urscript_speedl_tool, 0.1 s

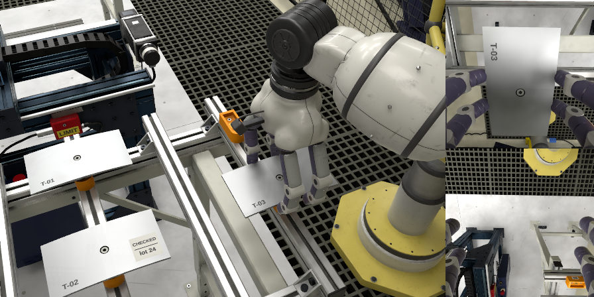R 223 547 1196, 0 100 0, 43 0 -90, 202, tips 29 -117 235, 29 116 235, -29 116 235, -29 -116 235. L 125 711 607, 0 100 0, -40 0 92, 112, tips 29 70 235, 29 -67 235, -29 -67 235, -29 70 234. Camera 783, 1 72 69, 100 -1 0

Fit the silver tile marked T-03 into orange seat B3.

speedl(in_tool([0.000, 0.000, 0.000, 0.00, 0.00, 0.00]), a=5) # right
rq_move(0) # right
set_thumb([0.000, 0.000, 0.000]) # right
set_index([0.000, 0.000, 0.000]) # right
set_middle([0.000, 0.000, 0.000]) # right
set_ring([0.000, 0.000, 0.000]) # right
speedl(in_tool([-0.002, 0.002, 0.025, 0.00, 0.00, 0.00]), a=5) # left
rq_move(133) # left
set_thumb([0.000, 0.000, 0.000]) # left
set_index([0.000, 0.000, 0.000]) # left
set_middle([0.000, 0.000, 0.000]) # left
set_ring([0.000, 0.000, 0.000]) # left
